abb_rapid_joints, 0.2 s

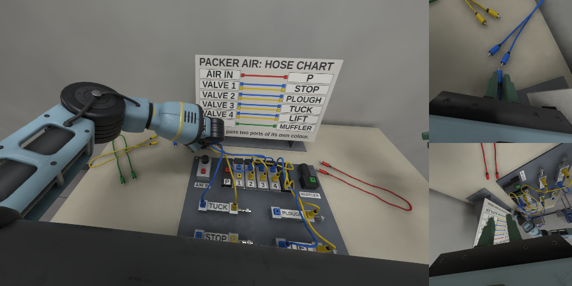R joints 102 84 -70 75 134 -88 -77, 461 -519 252, 26 70 -67, -94 34 0, 25. L joints 113 8 -122 77 67 -88 -39, 582 160 22, 32 58 -75, 90 -44 4, 12. Torso joints 436. Base. Head 5 50. Camera 171 7 523, 64 6 -76, 9 -100 0
T_ROB_R: MoveAbsJ [101.6,84.4,-69.6,74.6,133.6,-88.1,-77.3], vmax, fine, tool0;
T_ROB_R: g_MoveTo 25.1;
T_ROB_L: MoveAbsJ [113.1,7.9,-122.1,77.3,66.6,-87.6,-38.7], vmax, fine, tool0;
T_ROB_L: g_MoveTo 12.4;
Set_torso [436.2];
Set_base [0.0,0.0,0.0];
Set_head [5.4,49.9];

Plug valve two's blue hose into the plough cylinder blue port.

T_ROB_R: MoveAbsJ [101.7,84.0,-69.5,74.2,133.4,-88.3,-77.2], vmax, fine, tool0;
T_ROB_L: MoveAbsJ [112.8,7.3,-121.9,75.2,68.2,-88.3,-41.3], vmax, fine, tool0;
T_ROB_L: g_MoveTo 0.0;
